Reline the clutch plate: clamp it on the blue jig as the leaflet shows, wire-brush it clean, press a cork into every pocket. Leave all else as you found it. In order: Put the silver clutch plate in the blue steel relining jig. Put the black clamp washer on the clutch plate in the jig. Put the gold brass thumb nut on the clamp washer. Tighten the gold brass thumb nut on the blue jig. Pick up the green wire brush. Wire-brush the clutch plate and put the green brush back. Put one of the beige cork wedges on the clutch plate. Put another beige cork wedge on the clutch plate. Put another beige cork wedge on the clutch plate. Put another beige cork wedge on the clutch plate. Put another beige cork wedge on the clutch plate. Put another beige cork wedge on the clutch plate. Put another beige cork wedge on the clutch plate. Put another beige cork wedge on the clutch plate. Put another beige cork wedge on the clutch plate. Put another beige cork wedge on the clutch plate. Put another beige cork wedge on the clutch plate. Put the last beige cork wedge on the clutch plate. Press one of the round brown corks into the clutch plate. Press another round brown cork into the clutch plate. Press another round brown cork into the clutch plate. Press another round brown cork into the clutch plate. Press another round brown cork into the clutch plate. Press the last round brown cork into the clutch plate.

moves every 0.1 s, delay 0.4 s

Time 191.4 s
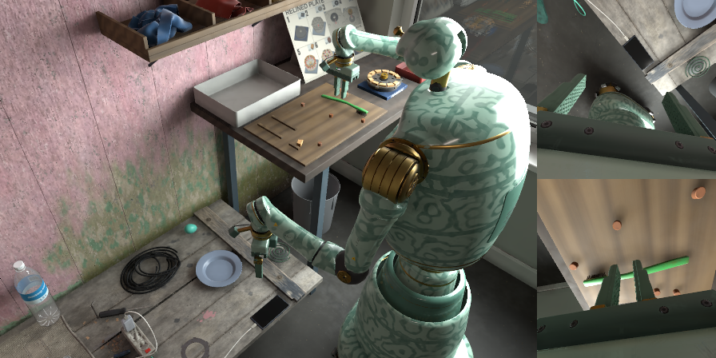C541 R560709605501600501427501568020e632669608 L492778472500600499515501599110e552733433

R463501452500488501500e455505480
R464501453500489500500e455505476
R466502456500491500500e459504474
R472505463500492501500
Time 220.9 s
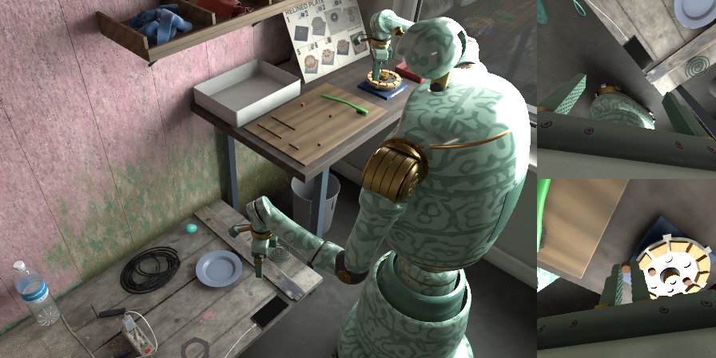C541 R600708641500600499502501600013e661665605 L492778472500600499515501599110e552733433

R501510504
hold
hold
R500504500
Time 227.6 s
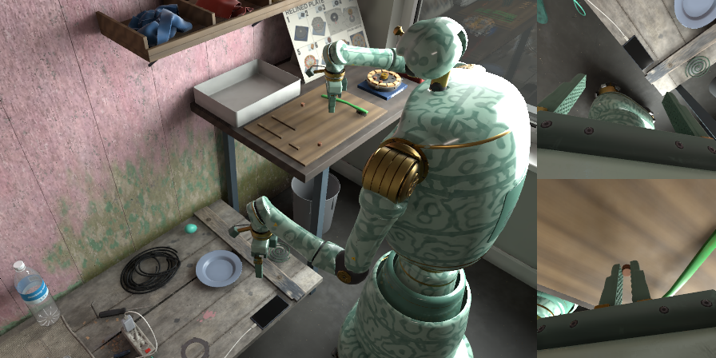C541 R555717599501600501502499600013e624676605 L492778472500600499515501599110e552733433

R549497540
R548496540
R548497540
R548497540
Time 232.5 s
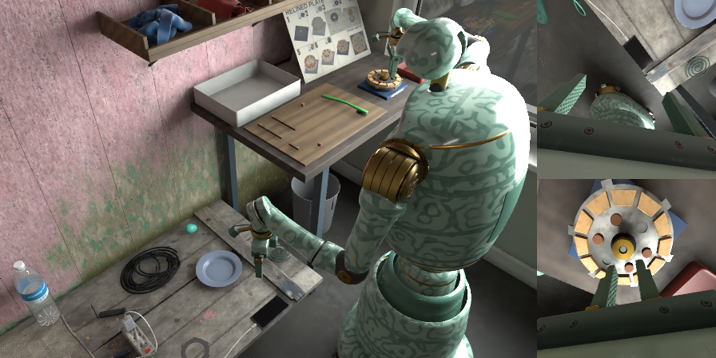C541 R618711654501600501504499600027e669663602 L493778472500600499515501599110e552733433

R445502477500519500500
R444501477500520500500
R444501478500521500500
R445502478500522501500
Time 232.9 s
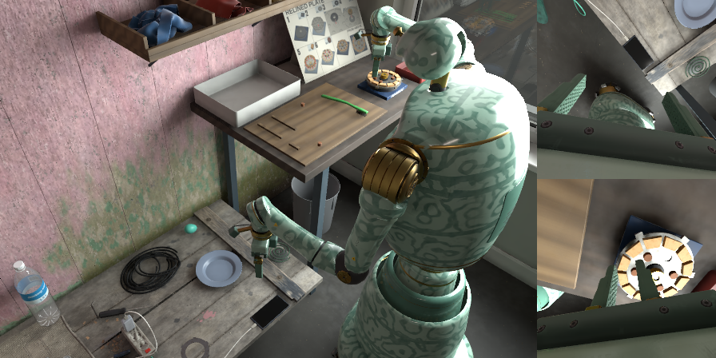C541 R597708645501600501525499597027e658666606 L492778472500600499515501599110e552733433

R445502477500521501500
R445501477500520500500
R445501477501520500500
R446502478501518501500
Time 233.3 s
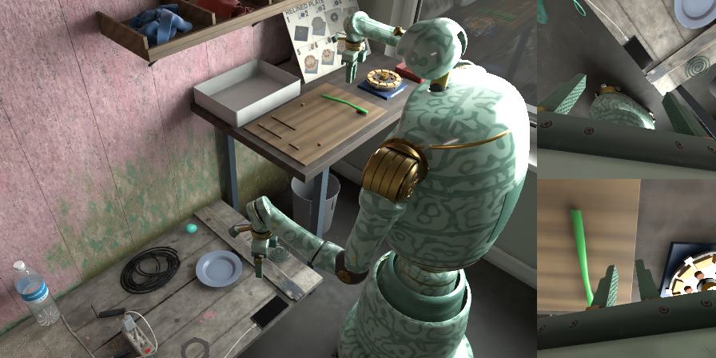C541 R572709635501600500554499584027e640668608 L492778472500600499515501599110e552733433

R449503480500515501500
R458507483500512501500
R467511486501509501500
R480515492501505501500
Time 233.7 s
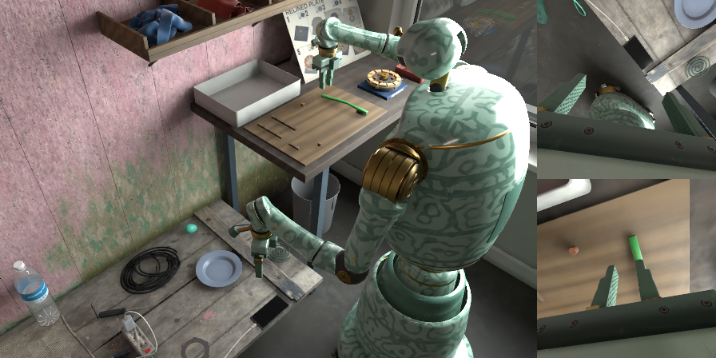C541 R548710625502600500577498563027e618667606 L492778472500600499515501599110e552733433

R491516497500502501500
R498511499500501501500
hold
hold
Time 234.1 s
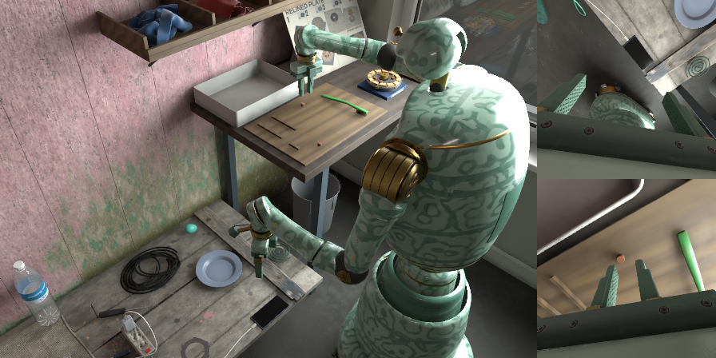C541 R530713618502600500587498550027e600666599 L492778472500600499515501599110e552733433

hold
hold
hold
R501499500
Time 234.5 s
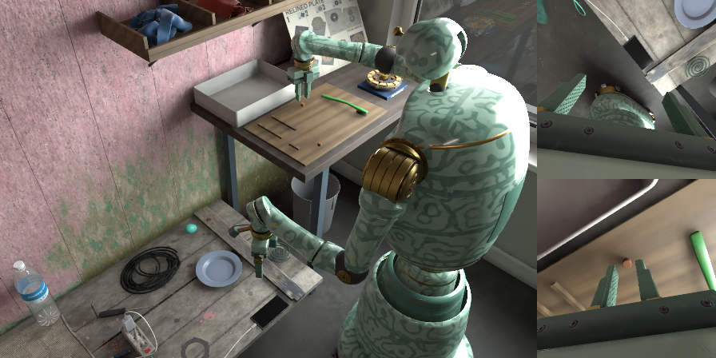C541 R529717618501600501587499548027e597669597 L492778472500600499515501599110e552733433

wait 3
R501505500
R501511499
R500512499
R500509500
R500506500
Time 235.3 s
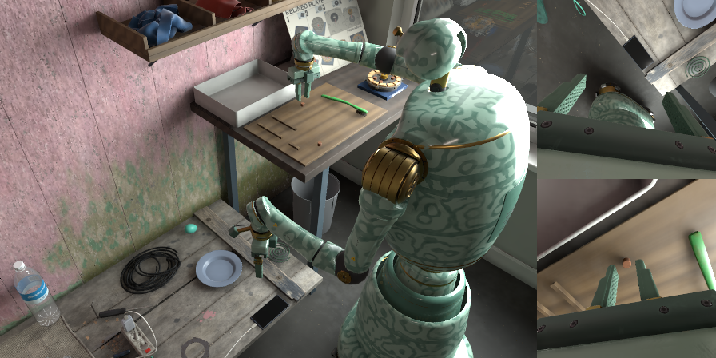C541 R529717618501600501587499549027e598669598 L492778472500600499515501599110e552733433

R500504499
hold
R501500500
R501500500500500500480
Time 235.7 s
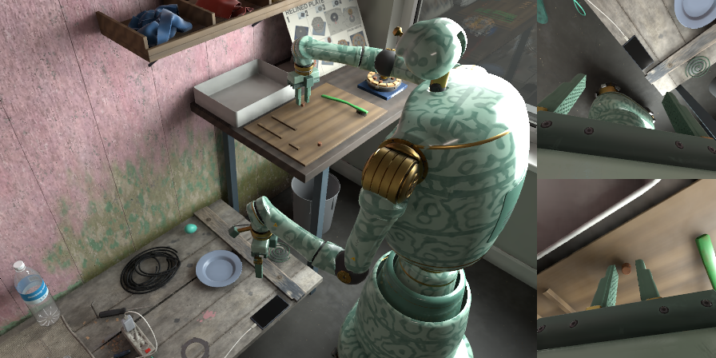C541 R529722618501600500587499549027e598671597 L492778472500600499515501599110e552733433

hold
hold
hold
hold
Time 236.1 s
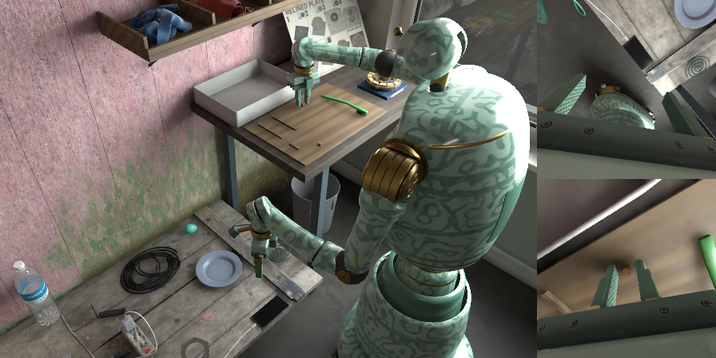C541 R529723618501600501587499549027e598672597 L492778472500600499515501599110e552733433

hold
R501489500
R503479500
R511472503
R522470508
R538479513
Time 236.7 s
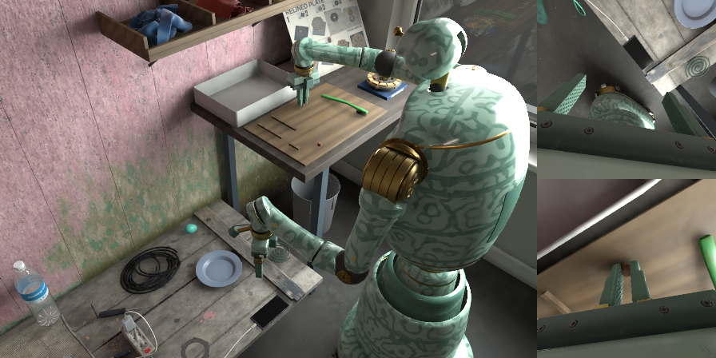C541 R529723618501600500587499549013e598672597 L492778472500600499515501599110e552733433

R551490517
R556496518
R557497519
R557497519e550501506
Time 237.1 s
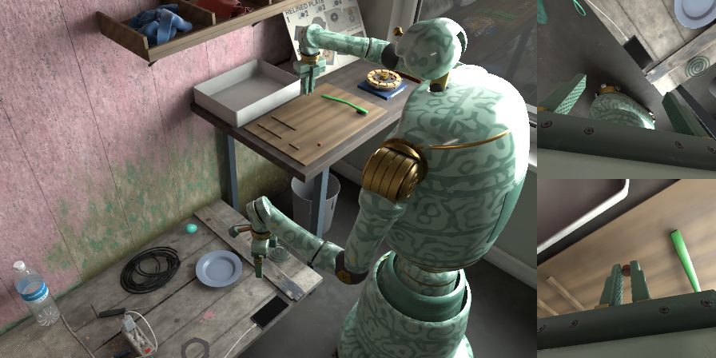C541 R536711620500600501587499549013e603667601 L492778472500600499515501599110e552733433

R557498518
R557498519
R557498519
R557497519
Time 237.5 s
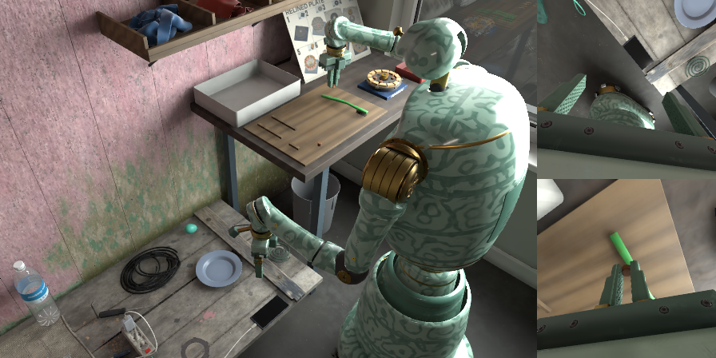C541 R560709629500600501587499549013e626666608 L492778472500600499515501599110e552733433

R557497519
R554497518
R550498517
R543503514
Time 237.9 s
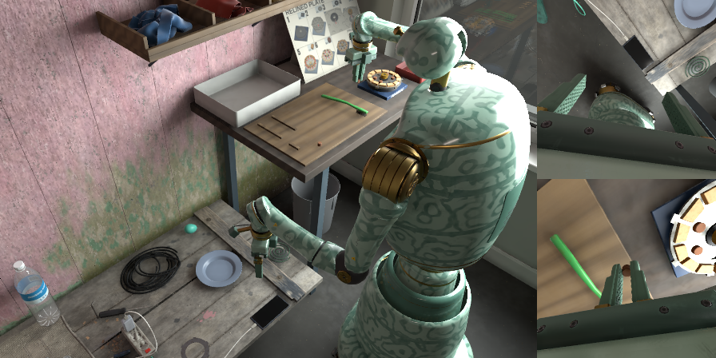C541 R585708637501600501587499549013e648665608 L492778472500600499515501599110e552733433

R534508511
R522512507
R511513503
R504509501
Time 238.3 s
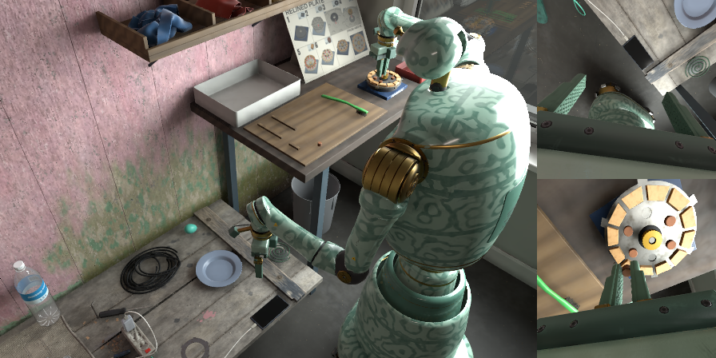C541 R608708645501600501587499549013e665661604 L493778472500600499515501599110e552733433

hold
hold
hold
hold
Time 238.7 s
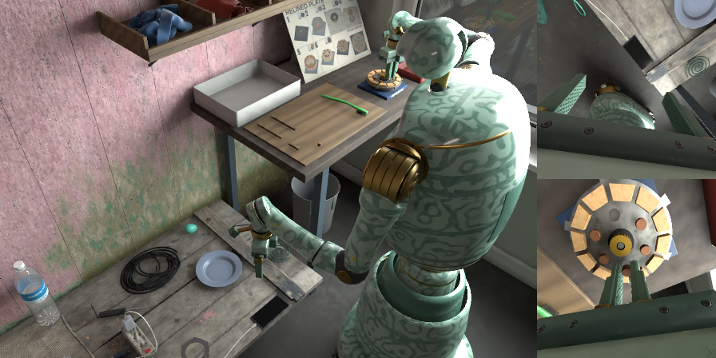C541 R616713648501600500587499549013e671660601 L492778472500600499515501599110e552733433

R500503499
R500506499500500501500
R500506499
R500504499
R499502501
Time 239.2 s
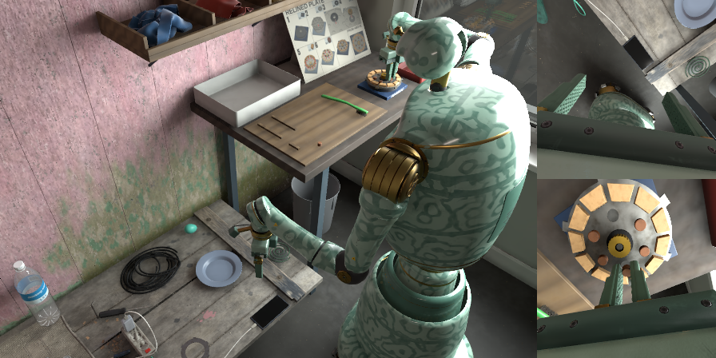C541 R617713648501600501587499549013e671660601 L492778472500600499515501599110e552733433

R499502502
R499504501
R501504499
hold
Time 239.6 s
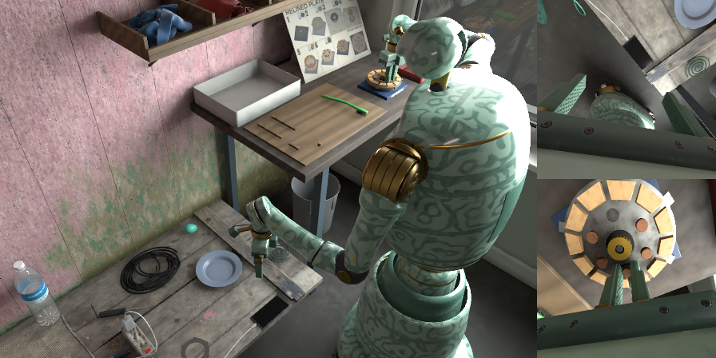C541 R616716648500600501587499549013e672660601 L493778472500600499515501599110e552733433

hold
hold
R500500499
R501498500
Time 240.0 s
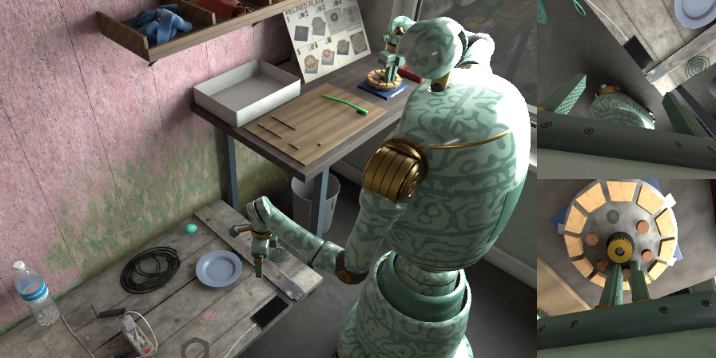C541 R616717648500600501587500549013e671660601 L493778472500600499515501599110e552733433

hold
hold
hold
R501499500
R501501500500500500514
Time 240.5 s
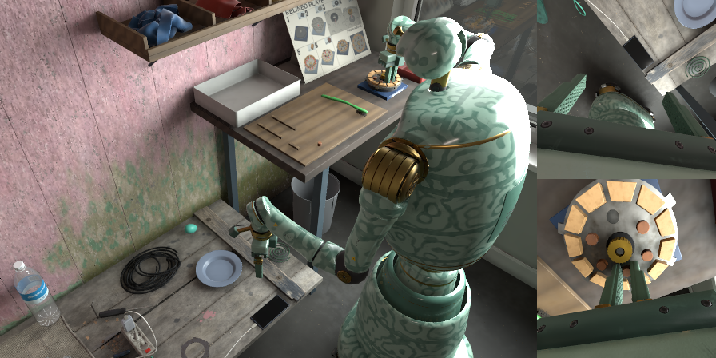C541 R616717648500600500587500549013e671660601 L492778472500600499515501599110e552733433

R501501500500500500506
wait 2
R499498499
R498487497
R495477494500500500508
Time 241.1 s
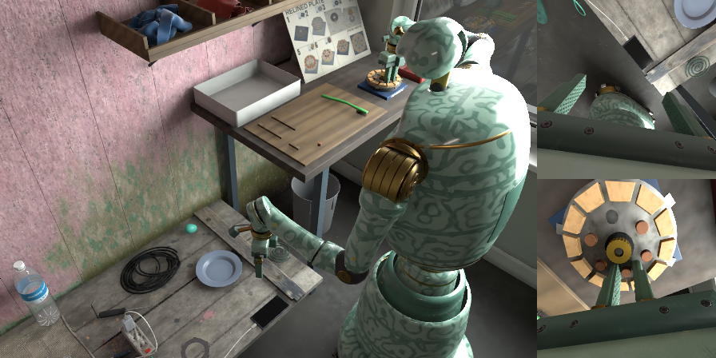C541 R617717648500600500587500549018e672660601 L493778472500600499515501599110e552733433

R486477482
R475482469
R467490459
R461498453
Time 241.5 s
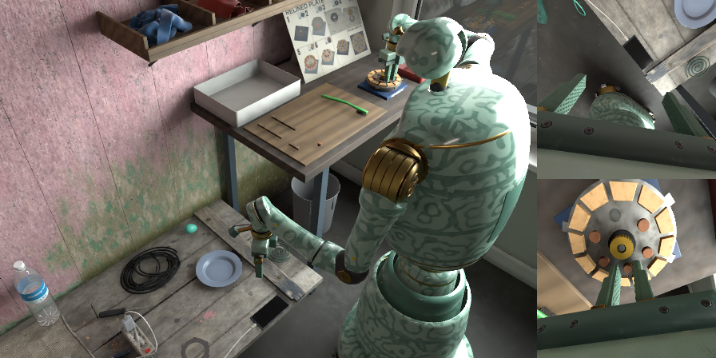C541 R616713647500600501587500549019e672660601 L493778472500600499515501599110e552733433

R459502450
R459502450499500500500
R459502449
R459502449
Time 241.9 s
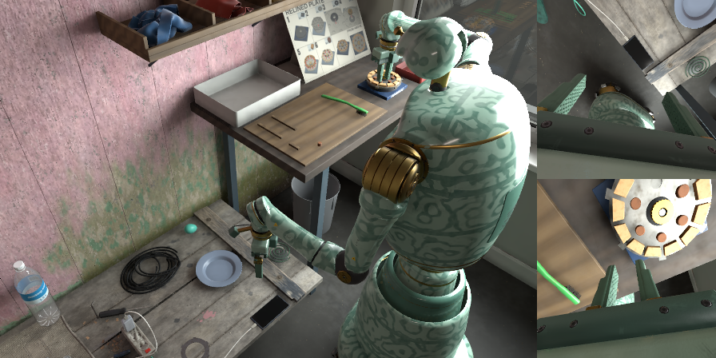C541 R604707633500600501587499549027e670659602 L493778472500600499515501599110e552733433

R459501450499500500500
R460501450
R460501450
R460501450
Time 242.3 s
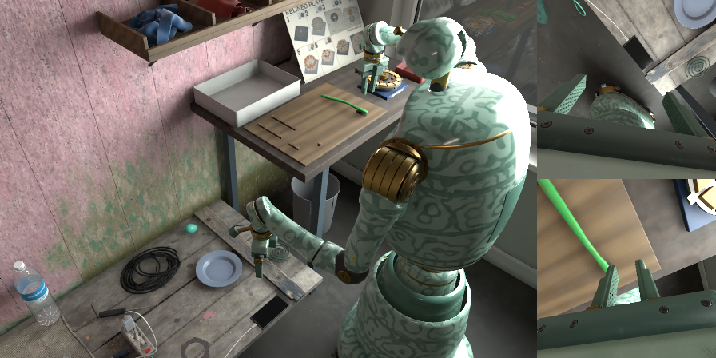C541 R586708610500600501587499548027e659664606 L492778472500600499515501599110e552733433

R459501450
R459501451
R461501452
R463502453e447502483
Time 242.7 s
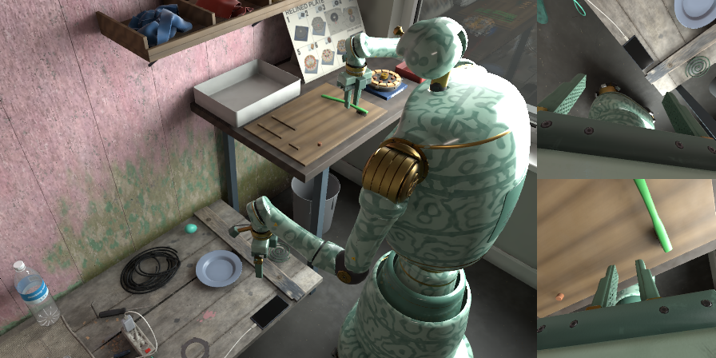C541 R568709588501600501588499548027e638666608 L492778472500600499515501599110e552733433

R468506460e455507481
R474510469e466509482
R484515480e480512487
R492517490e492514493
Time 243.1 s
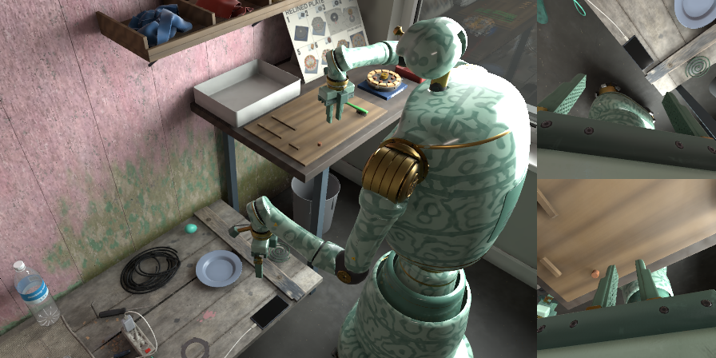C541 R550710567501600500588499548027e613665605 L492778472500600499515501599110e552733433

R497511497e498510497
R500503499500500500500e500504499
hold
R500500500
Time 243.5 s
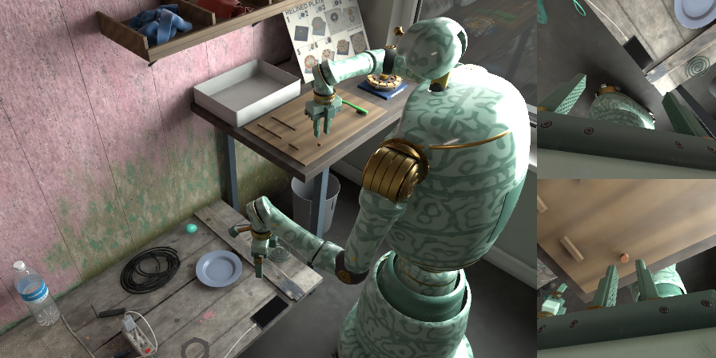C541 R540715555501600500588499548027e598669597 L492778472500600499515501599110e552733433

R500501500
R501506500
R501511499
R501512499
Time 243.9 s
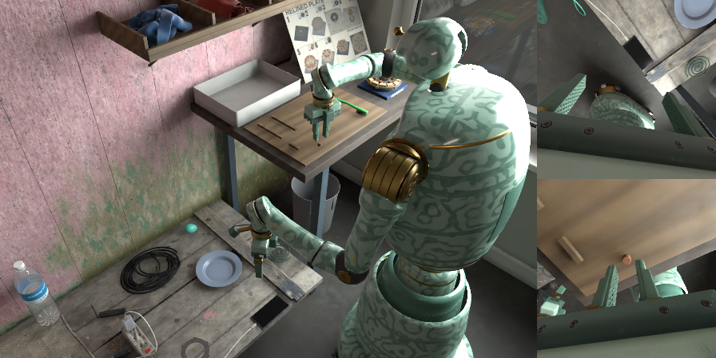C541 R540717554501600500588499548027e597671596 L492778472500600499515501599110e552733433

R501510500
R501507500
R501505500
hold
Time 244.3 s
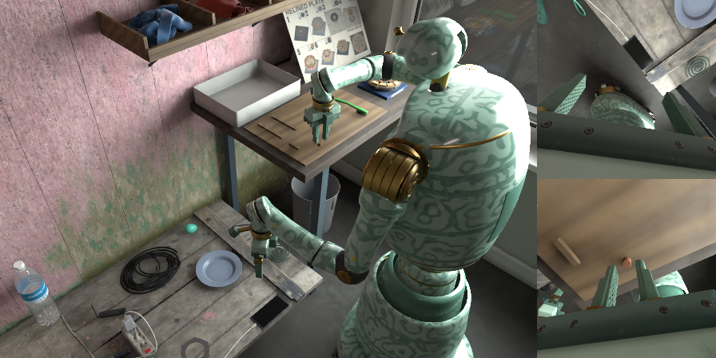C541 R540720554501600500588499548027e598673596 L492778472500600499515501599110e552733433

R500500500
R500500499500500501480
hold
hold
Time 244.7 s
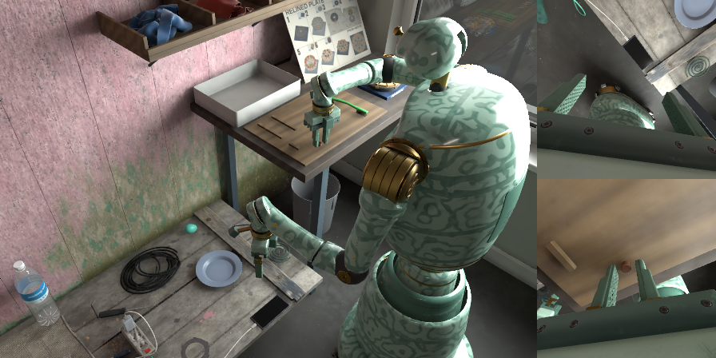C541 R540723554501600500588499548027e598676596 L492778472500600499515501599110e552733433

R500499500
hold
hold
R501489500
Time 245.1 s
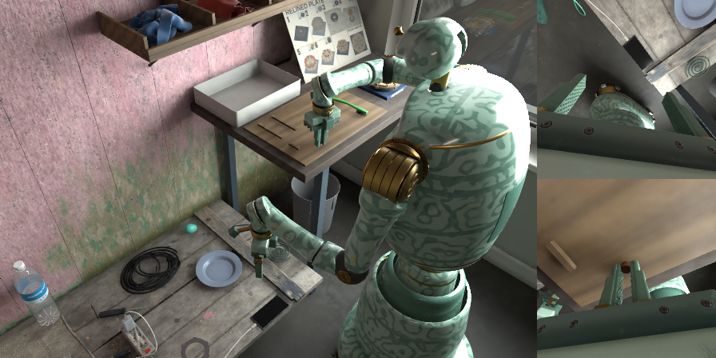C541 R540724554500600500588500548013e598676596 L492778472500600499515501599110e552733433

R502478502
R508471512
R516471524e519481514
R524481537e534490517
R531492548e545497518
R534497552e550500516
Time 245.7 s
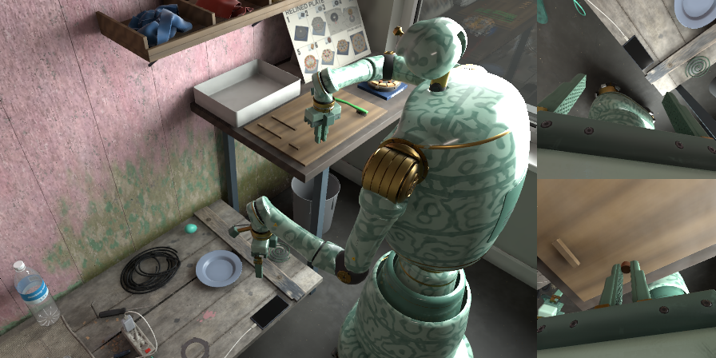C541 R540719555500600500588500548013e598672597 L492778472500600499515501599110e552733433

R534498553e550500512
R534498553e549499507
R534499553e546499504
R535499553e543498501
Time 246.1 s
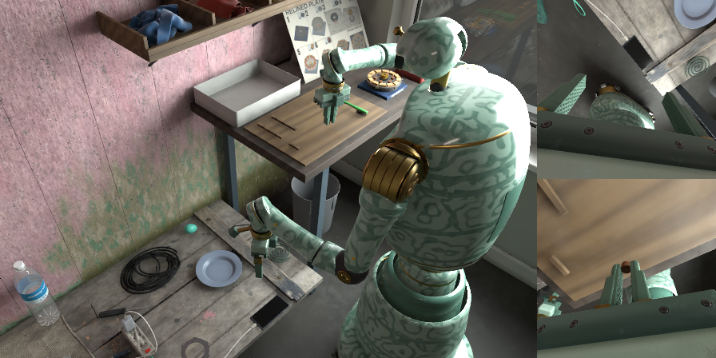C541 R550710570499600500587500548013e613667604 L492778472500600499515501599110e552733433

R534499553e539497499
R534498552e534496497
R534498552
R534498553
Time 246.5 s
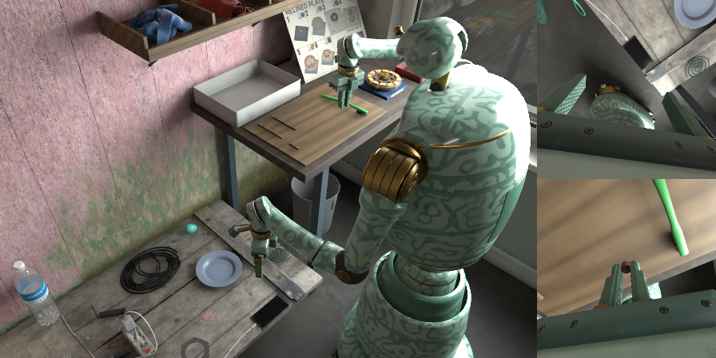C541 R565709594500600500587500548013e635667608 L492778472500600499515501599110e552733433

R533499552
R533498552
R533498552
R532498551501500500500
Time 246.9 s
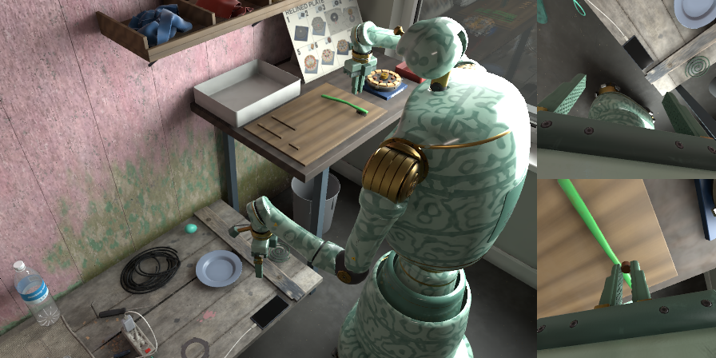C541 R580709617500600500587500548013e650666607 L492778472500600499515501599110e552733433

R530499548
R526503541
R521507533
R513512522
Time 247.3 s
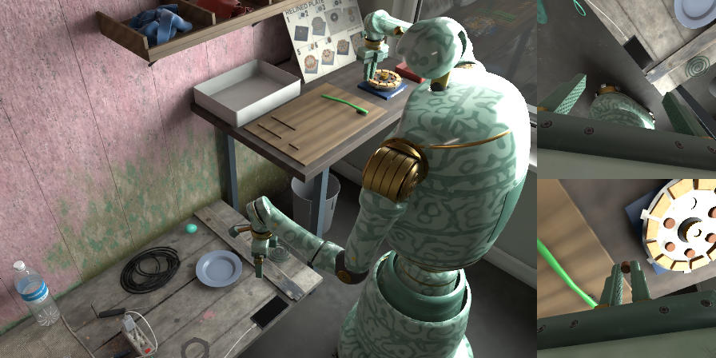C541 R595708641500600500587500548013e657664606 L493778472500600499515501599110e552733433

R506515511
R502510504
hold
hold
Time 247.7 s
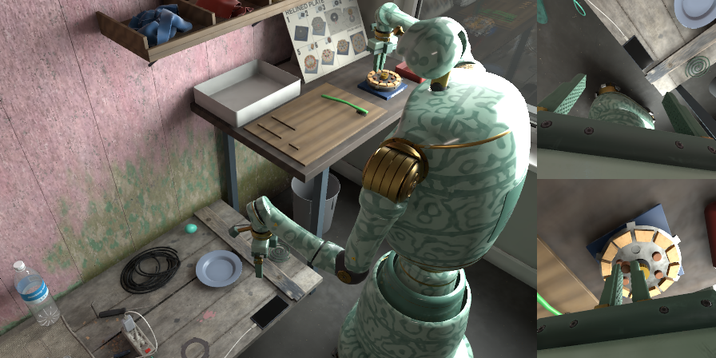C541 R607709659500600499587500549013e655665606 L493778472500600499515501599110e552733433

hold
hold
hold
R499499499
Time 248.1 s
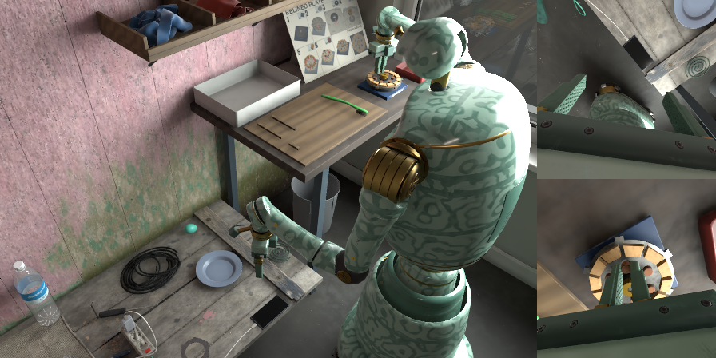C541 R608714662500600500587499549013e654666606 L492778472500600499515501599110e552733433

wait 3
R501502498
R502505498
R502505499
R501504499
R500503501
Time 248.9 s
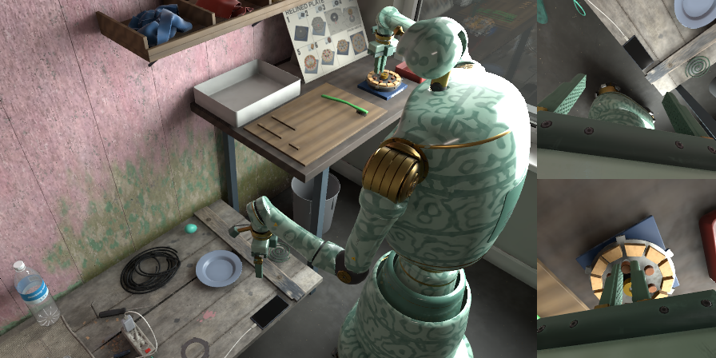C541 R608714662500600500587499549013e654666607 L492778472500600499515501599110e552733433

R499502502
R499503501
R500503499
R500503499
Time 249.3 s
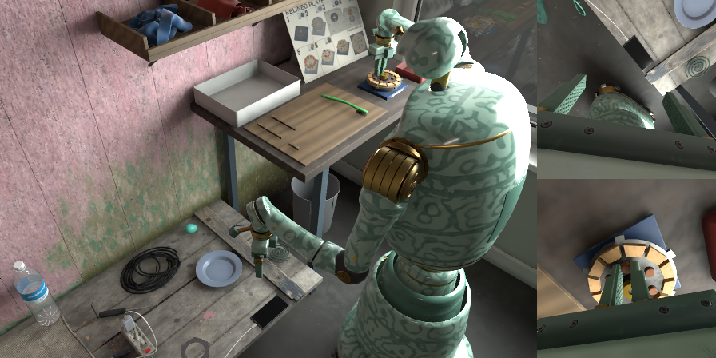C541 R608716662500600500587499549013e655667606 L492778472500600499515501599110e552733433

R500502499
hold
hold
R500500499
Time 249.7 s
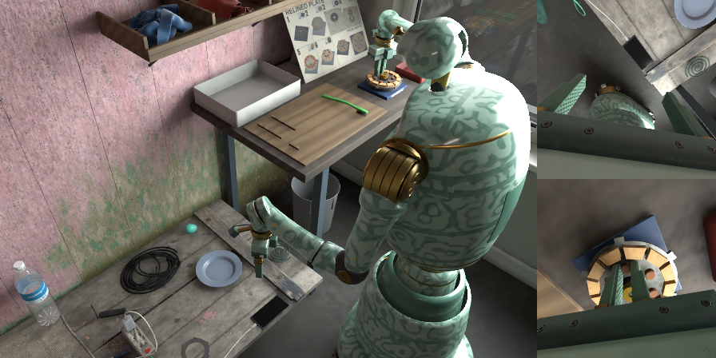C541 R609717662501600500588499548013e654667606 L493778472500600499515501599110e552733433

R500498499
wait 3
R500499500
R500501500500500500514
R500501499500500500506
R500498499
R501487500
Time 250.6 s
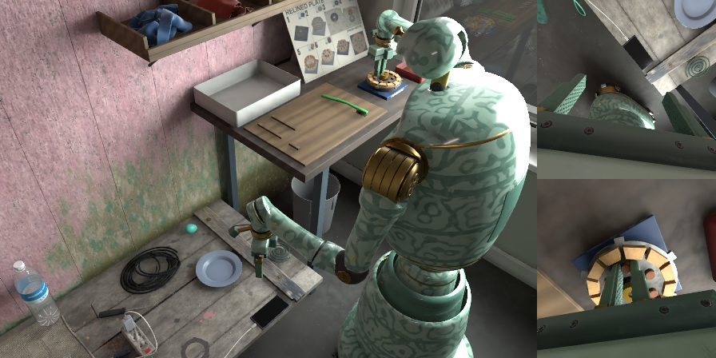C541 R608717662501600500587499548013e654667606 L492778472500600499515501599110e552733433

R501475499500500500540
R503463493500500500540
R507457487500500500540
R511462480500500500540
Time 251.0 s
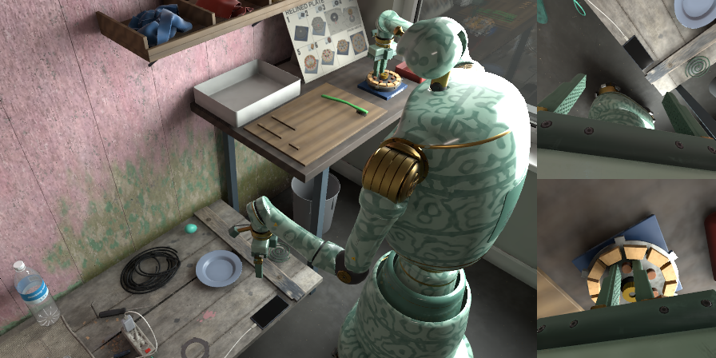C541 R608717662501600500587499549019e654667606 L492778472500600499515501599110e552733433

R514470476500500500540
R513478478499500500540
R510485483499500500540
R505493490499500500540
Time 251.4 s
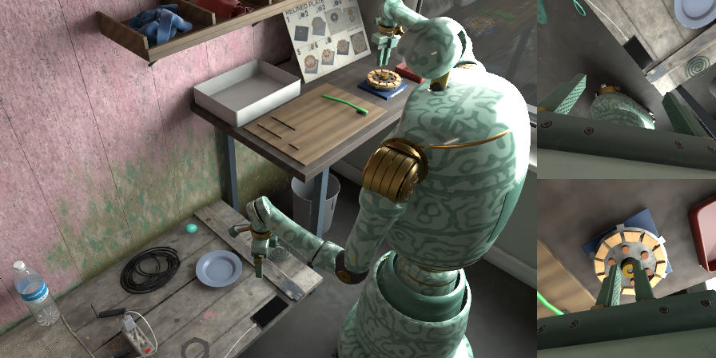C541 R610702659500600501587499549019e657662606 L492778472500600499515501599110e552733433

R501498496499500500540
hold
R500500500
hold
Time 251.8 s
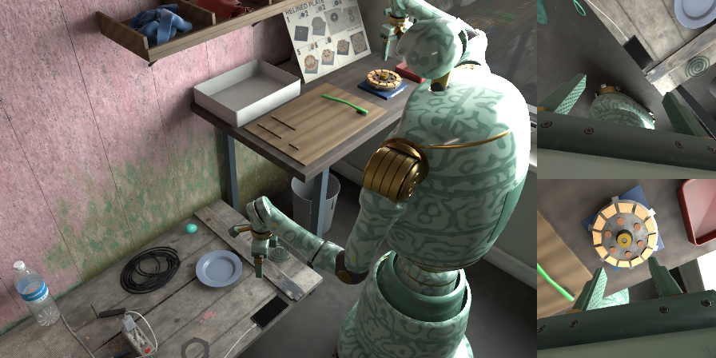C541 R615691650500600501587499549060e667657603 L493778472500600499515501599110e552733433

hold
hold
hold
hold
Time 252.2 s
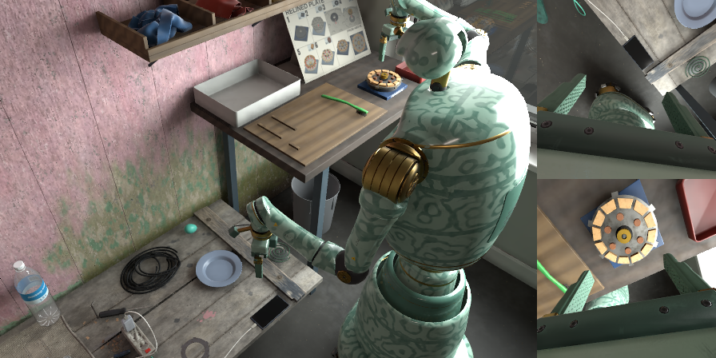C541 R615691649500600501587500549100e667657603 L492778472500600499515501599110e552733433

hold
hold
hold
hold
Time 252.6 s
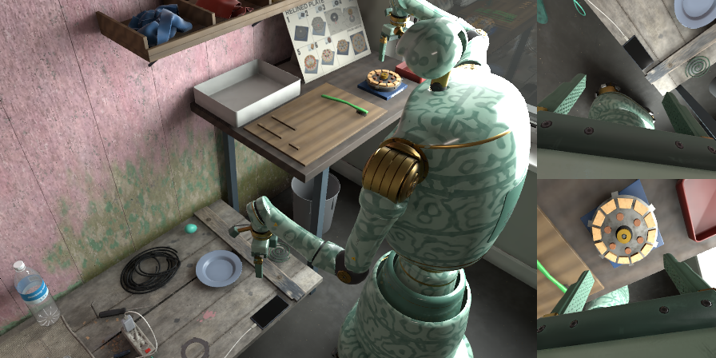C541 R615691649500600501587500548100e667657603 L492778472500600499515501599110e552733433

hold
hold
hold
hold
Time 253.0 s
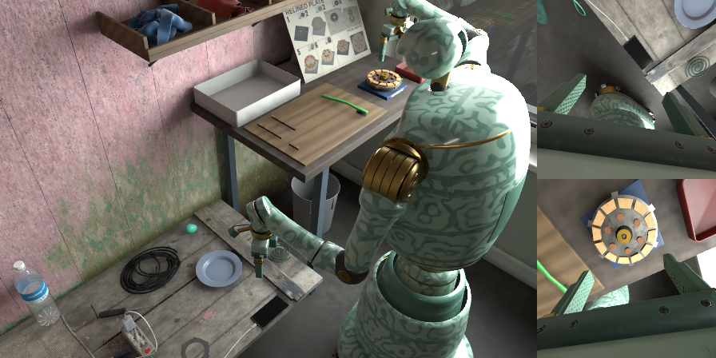C541 R615691649500600501587500549100e667657603 L492778472500600499515501599110e552733433

done
